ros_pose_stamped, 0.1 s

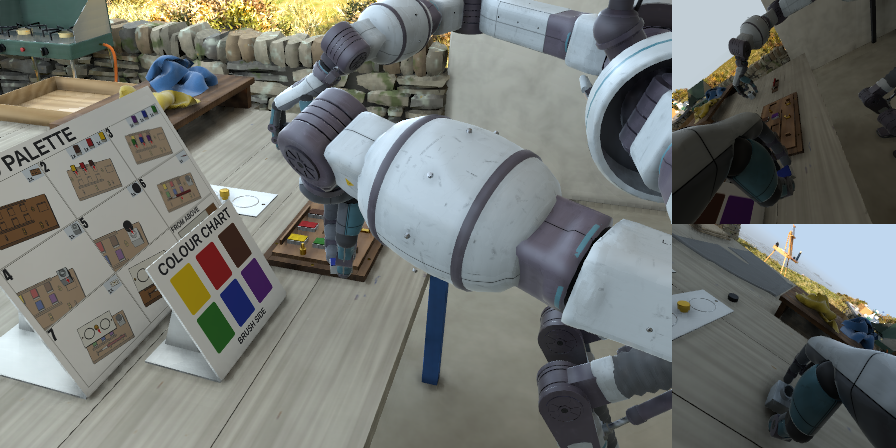R 803 -115 33, 0 0 -100, 100 1 0, 37, tips 22 19 153, 22 97 155, 8 54 93. L 526 421 87, 0 1 -100, -31 95 1, 17, tips 22 -39 153, 30 -76 154, 5 -76 154. Base. Camera 315 1128 540, 26 -84 -48, -95 -30 -1
right_pose: {position: {x: 0.8028, y: -0.1152, z: 0.0328}, orientation: {x: 0.703, y: 0.711, z: -0.002, w: 0.000}}
right_gripper: {position: 0.0366}
right_thumb: {thumb_x: 0.0216, thumb_y: 0.0186, thumb_z: 0.1531}
right_index: {index_x: 0.0216, index_y: 0.0967, index_z: 0.1550}
right_middle: {middle_x: 0.0085, middle_y: 0.0545, middle_z: 0.0931}
left_pose: {position: {x: 0.5260, y: 0.4213, z: 0.0871}, orientation: {x: -0.159, y: 0.987, z: 0.003, w: 0.000}}
left_gripper: {position: 0.0167}
left_thumb: {thumb_x: 0.0219, thumb_y: -0.0389, thumb_z: 0.1529}
left_index: {index_x: 0.0302, index_y: -0.0761, index_z: 0.1541}
left_middle: {middle_x: 0.0055, middle_y: -0.0759, middle_z: 0.1544}
base: {forward: 0.0000, left: 0.0000, turn_left: 0.000}

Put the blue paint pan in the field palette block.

right_pose: {position: {x: 0.8031, y: -0.1153, z: 0.0325}, orientation: {x: 0.703, y: 0.711, z: -0.002, w: 0.000}}
right_gripper: {position: 0.0364}
right_thumb: {thumb_x: 0.0218, thumb_y: 0.0184, thumb_z: 0.1531}
right_index: {index_x: 0.0216, index_y: 0.0968, index_z: 0.1549}
right_middle: {middle_x: 0.0083, middle_y: 0.0548, middle_z: 0.0928}
left_pose: {position: {x: 0.5394, y: 0.3822, z: 0.0849}, orientation: {x: -0.119, y: 0.993, z: 0.003, w: 0.001}}
left_gripper: {position: 0.0020}
left_thumb: {thumb_x: 0.0225, thumb_y: -0.0471, thumb_z: 0.1507}
left_index: {index_x: 0.0300, index_y: -0.0705, index_z: 0.1525}
left_middle: {middle_x: 0.0057, middle_y: -0.0733, middle_z: 0.1533}
